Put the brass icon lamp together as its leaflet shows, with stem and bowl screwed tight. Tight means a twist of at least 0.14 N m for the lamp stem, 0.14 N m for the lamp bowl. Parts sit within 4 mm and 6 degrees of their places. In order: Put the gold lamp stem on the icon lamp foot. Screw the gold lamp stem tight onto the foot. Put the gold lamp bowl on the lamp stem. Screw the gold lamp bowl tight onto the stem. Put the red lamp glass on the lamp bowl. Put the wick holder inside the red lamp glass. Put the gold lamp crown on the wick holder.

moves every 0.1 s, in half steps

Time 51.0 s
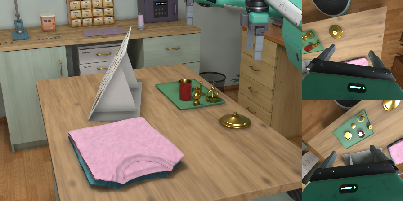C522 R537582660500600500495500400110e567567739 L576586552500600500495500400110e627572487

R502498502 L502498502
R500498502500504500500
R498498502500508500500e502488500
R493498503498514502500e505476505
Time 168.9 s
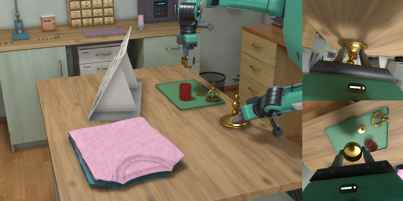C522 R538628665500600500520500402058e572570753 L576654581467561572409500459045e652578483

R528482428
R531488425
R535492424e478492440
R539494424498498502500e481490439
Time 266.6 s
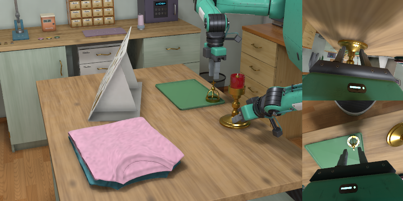C522 R561636640500600500527500404033e564575733 L576654581467561573409500459045e653579483

R500530498
R500516500
hold
hold
hold
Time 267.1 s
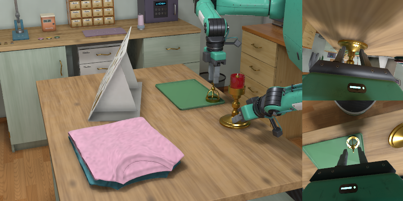C522 R561639640500600500527500404033e564577732 L576654581467561573409500459045e652579483

R502504500
R500510500
R500514500
R500516500500500500497
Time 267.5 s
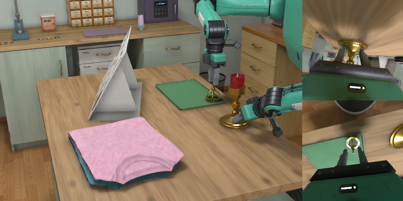C522 R561642640500600500527500404033e564578732 L576654581467561573409500459045e652579483

R502520500
R502520500
R502520500
R500516498
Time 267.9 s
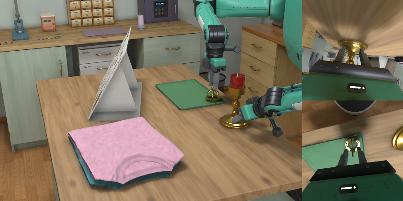C522 R561646639500600500527500404030e564581732 L576654581467561573409500459045e652579483

R500512500
R500508502500500500497
R502504502
hold
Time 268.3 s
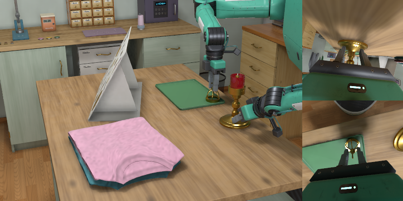C522 R561648639500600500527500404027e564582731 L576654581467561573409500459045e652579483

hold
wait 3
R500498502498500502495
hold
R502500500500500500495
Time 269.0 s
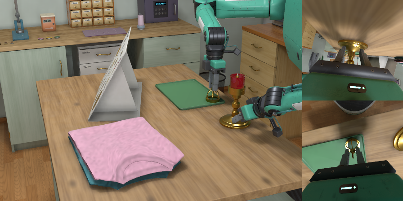C522 R561648639499600499527500404022e564582732 L576654581467561573409500459045e652579483

R502500500
R502500500500500500495
R500498502
R500498502500500500495
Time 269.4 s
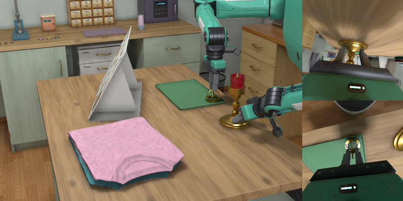C522 R561648639500600500527500404015e564582732 L576654581467561573409500459045e652579483

hold
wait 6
R502490500
R502478500
R502464500
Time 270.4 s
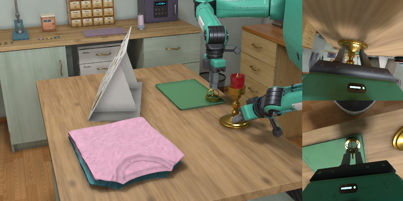C522 R561646639500600500527500404015e564581732 L576654581467561573409500459045e652579483

R502450500
R502436500
R502426498
R502422500
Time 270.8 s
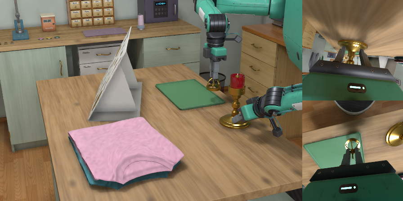C522 R561633639500600500527500404015e564574732 L576654581467561573409500459045e652579483

R504420501
R502420500
R500424498
R503430486
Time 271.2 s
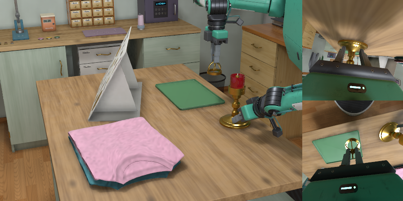C522 R561616638500600500527500404015e564565731 L576654581467561573409500459045e652579483

R506436473e499460467
R509446457e498460454 L502510500
R514454446
R515460438 L502512500
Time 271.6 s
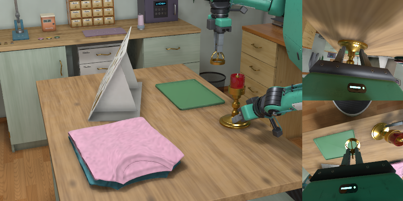C522 R563604630500600500527500404015e564557722 L576654581467561572409500459045e652579483

R514462435
R514466437
R515468440
R515472438
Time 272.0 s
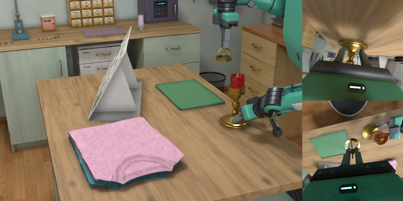C522 R566597616500600500527500404015e564553708 L576654581467561573409500459045e652579483

R514478434
R515486430
R518488428
R518490428
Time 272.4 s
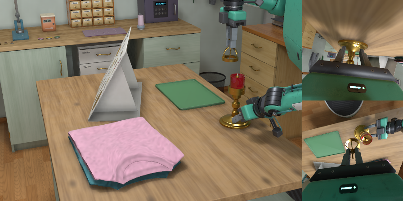C522 R569594603500600500527500404015e566550693 L576654581467561573409500459045e652579483

R517492430
R515504442
R511518457
R507528475
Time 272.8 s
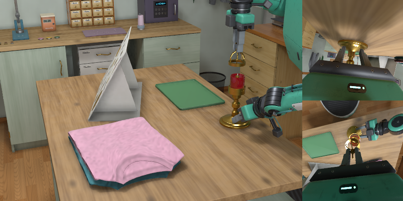C522 R572594589500600500527500404015e568550681 L576654581467560573409500459045e652579483

R504532489
R502530498
R502522502 L502510502
R502510502
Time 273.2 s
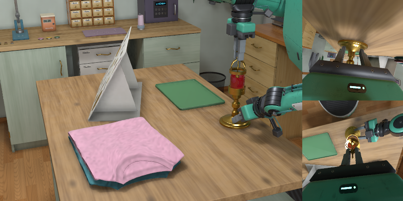C522 R573601586500600500527500404015e568553679 L576654581467561573409500459045e652579483

hold
hold
hold
R502500502 L502512500
R502502502
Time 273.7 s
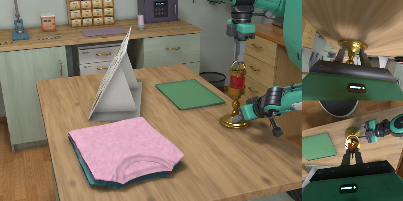C522 R573601586500600500527500404015e568554679 L576654581467561572409500459045e652579483

R502504502
R502504502
R502504500
R502504500
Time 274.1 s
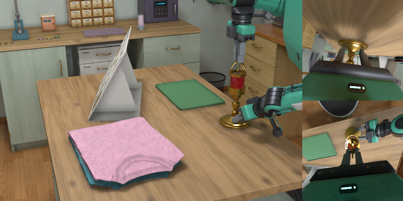C522 R573603587500600500527500404015e568554680 L576654581467561573409500459045e652579483

R502504500
R504502501
R504502501
R502504502
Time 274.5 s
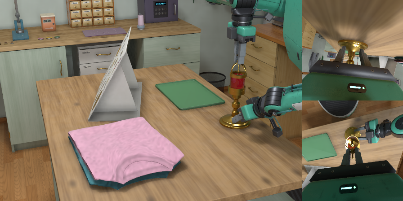C522 R573604586500600500527500404015e568555679 L576654581467561573409500459045e652579483

R500504502
R500502502
R502502502
R502502502
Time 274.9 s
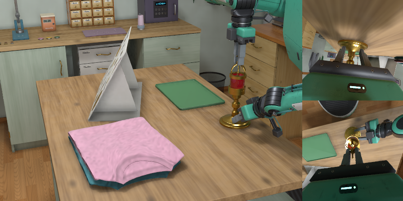C522 R573605587500600500527500404015e567555680 L576654581467561573409500459045e652579483

R502502502
R500502502
R500502500
hold
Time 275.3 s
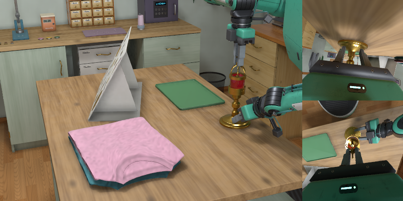C522 R573605586500600500527500404015e567556680 L576654581467561573409500459045e652579483

R502500500
R502500500
R503502503
R503502503
R502498502
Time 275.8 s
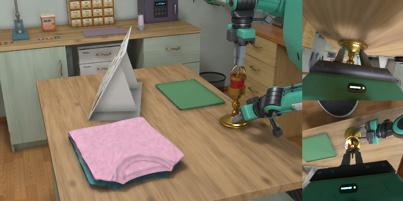C522 R573606587500600500527500404015e567556680 L576654581467561573409500459045e652579483

hold
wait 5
R502498502500500500530
hold
hold
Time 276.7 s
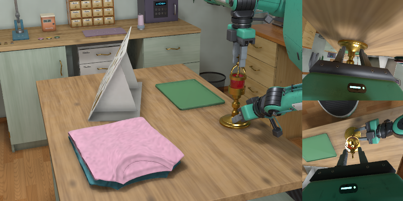C522 R573606587500600500527500404034e567556680 L576654581467561573409500459045e652579483

hold
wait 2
R500490502500500500503
R500480502500500500510
R502466502
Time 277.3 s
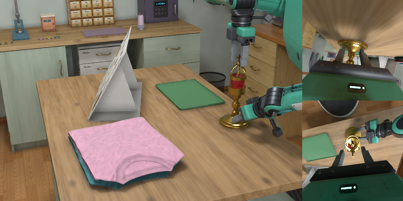C522 R573604587500600500527500404055e567555680 L576654581467561573409500459045e652579483

R503454503500500500510
R503442503
R499436506500500500508
R494442517
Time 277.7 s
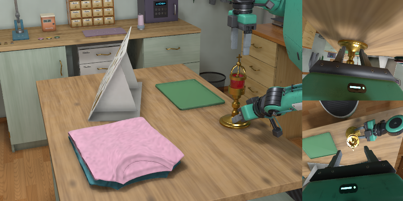C522 R573594587500600500527500404073e569549680 L576654581467560573409500459045e652579483

R487456532500500500507e503470525
R483474552e496474546
R480488565500500500506 L502510502
R479496571
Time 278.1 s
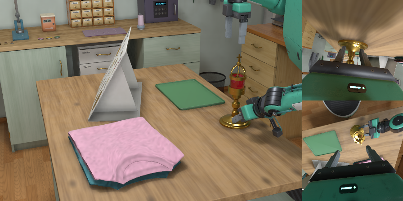C522 R569586597500600500528500404086e568544689 L576654581467561573409500459045e652579483

R476496573500500500506
R479494571
R481494570500500500507
R481496570
